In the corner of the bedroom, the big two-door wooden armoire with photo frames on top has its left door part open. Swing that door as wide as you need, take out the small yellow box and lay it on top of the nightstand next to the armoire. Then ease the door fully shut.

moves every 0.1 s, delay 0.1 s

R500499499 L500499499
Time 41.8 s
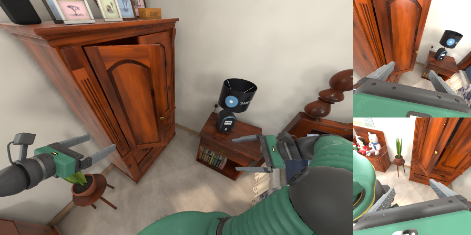C543 R565616316428563528514473595110e554545256 L430591314527551582594505465110e411566181

B501498501
B505494505
B511488510
B517482514
B522476518
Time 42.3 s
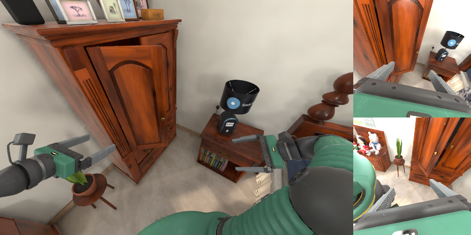C542 R566615316428563529514472595110e555545256 L431591314528550582594505465110e412566182

B526471523
B530467527
B535463530
B539460533
B542457536
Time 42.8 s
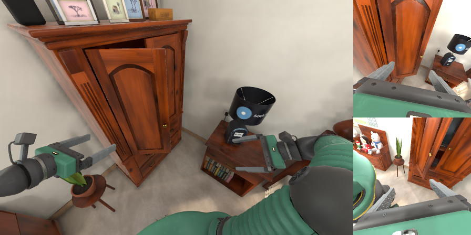C542 R566616316428563529514473595110e554545253 L431591314527550582594505465110e410566181

B544454538
B546451539
B547450540
B547450540
B547451540
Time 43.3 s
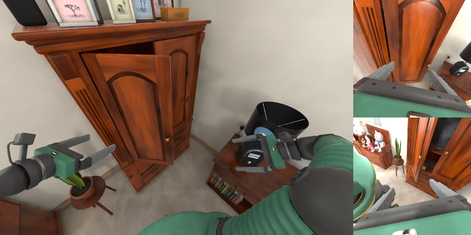C543 R565616316428563528514473595110e553545252 L430591314527550582594505465110e409566179

B547452540
B545453538
B542455536
B540458534
B536462531
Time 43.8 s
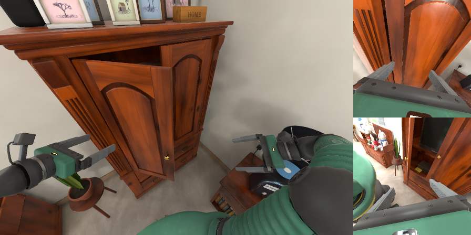C543 R565616315428563528514473595110e552545251 L430591314527551582594505465110e409566179

B532466528
B528470525
B523475520
B518480516
B513486511
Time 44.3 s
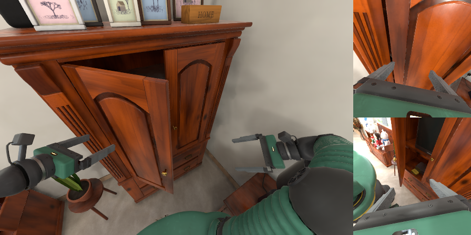C543 R565616315428563528514473595110e552545253 L430591314527551582594505465110e409566179

B508492506
hold
hold
hold
hold
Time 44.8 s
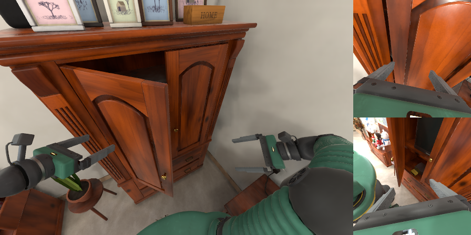C543 R565616315428563528514473595110e554545255 L430591314528550582594505465110e411566181

hold
R495503502499500500500 L501498497501501501500
R487508504497501499500 L499497492501503502500
R476515507495502498500 L497496485502506504500
R467521510493502497500 L496495479504509505500
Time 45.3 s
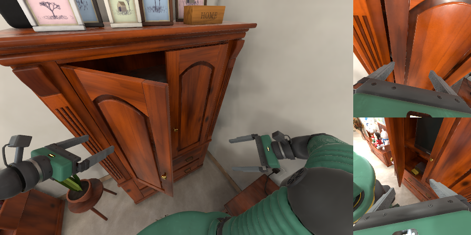C543 R561619317429565527515476596110e553545255 L430591312529550582592508463110e410568180

R462525512491503496500 L495494474505512507500
R460527514490503496500 L495494471505513508500
R459529514490503496500 L496493470505514508500
R459530513490504496500 L496492470505514508500
R458531513490504496500 L497492470505514508500
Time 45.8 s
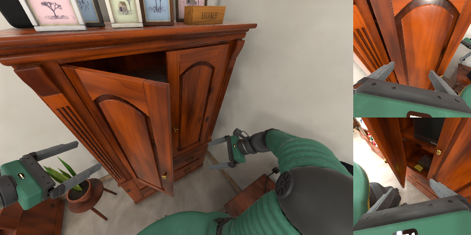C543 R540634325434573518518492598110e549545256 L428588298540547579580524445110e403582172

R457531513490504496500 L497492471505514509500e486526496
R458531514491504495500 L498492471505514509500e487524499
R459531515491503495500 L499494472505513508500e489521501
R459530516490503496500 L498494474504512507500
R459528516490504497500 L497495477503511507500
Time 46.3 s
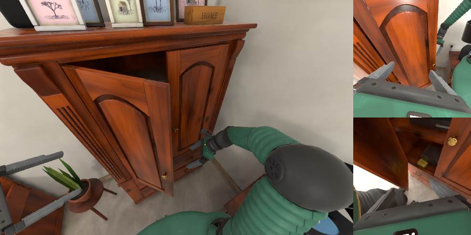C543 R517652332441580506523510597110e552546266 L426584282551546572560542431110e397596169

R458528515491504496500 L499496483502508505500
R458529514491504496500 L500497489501505503500
R457529514491504496500
R458528514491504496500 L501498499500501500500
R463525510492503497500 L501499500500501500500
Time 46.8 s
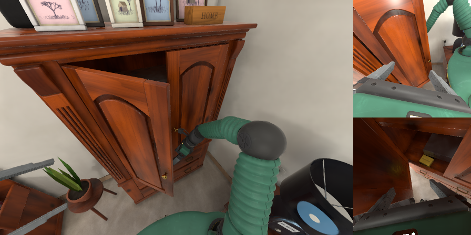C543 R494668340447585494531526591110e551555289 L424583276555547569550548427110e395600169

R470521504494503498500 L501499499
R479515494497502499500
R487509484
R490505477500502500500
R491504476500503500500
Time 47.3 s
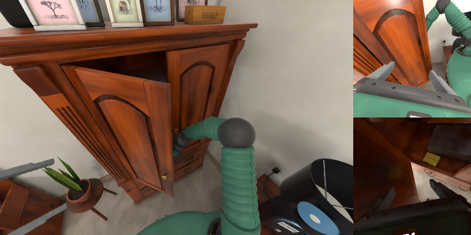C543 R480678336449585488536533587110e543562299 L424583275556547568549547427110e395600169

R491504477500505500500
R491505476500507500500
R492504476500508500500
R493504476500509500500
R492504477500509500500
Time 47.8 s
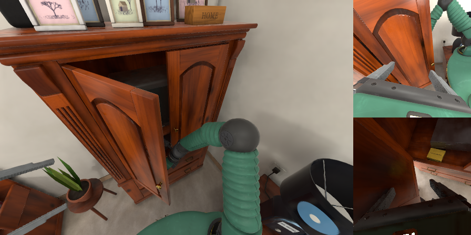C543 R476680325448585494545533583110e542559295 L424583276556547568549547427110e395600169

R491505478500509500500
R492504483500507500500
R494503488500505500500
R497505496501505500500
R499511505502505499500
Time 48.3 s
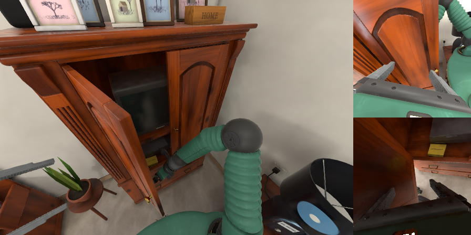C543 R471683316449586502557533576110e544559295 L425583276556547568549547427110e395600169

R500521515504507497500
R499530523506510496500e511536539
R498537528507512495500
R495540530508514495500
R493540531508514494500
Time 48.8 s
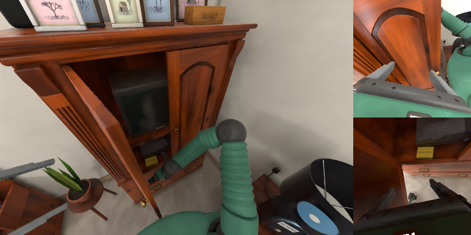C543 R469702328458589520573520566110e547580315 L425583276556547568549547427110e395600169

R491538531508513494500
R487538531508511495500
R485537530508511496500
R485534529507510496500
R487530526506509496500
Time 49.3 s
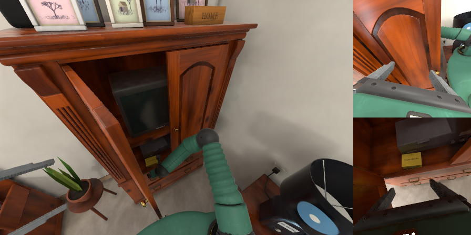C543 R463721343472589537585506552110e535599323 L425583275556547568549547427110e395600169

R490522518504506497500
R494512512503504499500
R498504506
R499500502
hold
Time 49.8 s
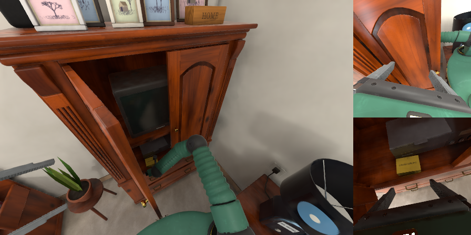C543 R459730351478587543590500544110e525610324 L425583275556547568549547427110e395600169

hold
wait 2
R501498499 L503498499
R502497499 L503497498
hold
L502498499
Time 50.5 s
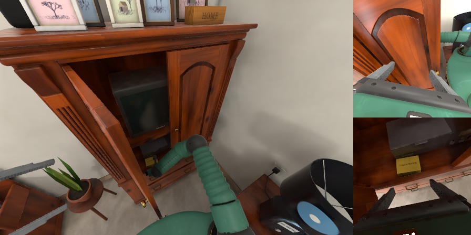C543 R459730351478587544590500544110e525610324 L425583275556547568549547427110e395600169

hold
hold
R497500505500501500500
R493503512
R488506522500503500500
R483508531500504500500
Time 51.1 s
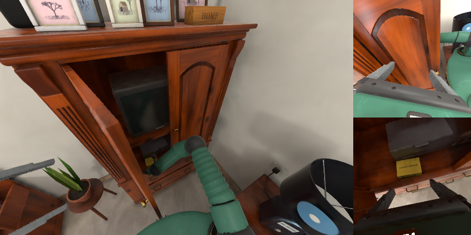C543 R456731356479587544591500542110e522613323 L425583275556547568549547427110e395600169

R482510533500504500500
R484511529501503500500
R489511522501502500500
R493511516
R496512512
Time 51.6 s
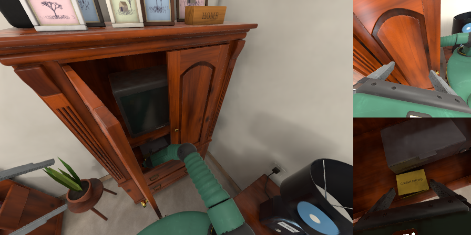C543 R449738369482588545593500537110e515622321 L425583275556547568549547427110e396600169

R496513510
R497512508
R498509506
R499504503
hold
